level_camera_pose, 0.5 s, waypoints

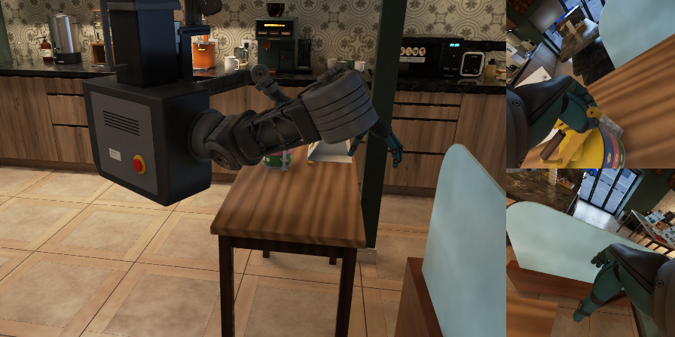R 315 385 1034, 5 99 14, 90 1 -43, 96, tips 15 -12 123, 21 106 124, 4 106 125, -13 107 122. L 128 465 1597, 0 100 0, -100 0 9, 18, tips 16 -29 124, 24 -63 126, 6 -61 125, -10 -43 56. Base. Camera 1438, 0 38 93, 100 0 0
R579596508505599514590501457096t500500500i500500500m500500500r500500500 L532616649500600500400500509018t500500500i500500500m500500500r500500500 B500500500

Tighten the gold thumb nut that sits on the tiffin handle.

L531608649502600502400502501035t500511499i499487499m500488499r500501502
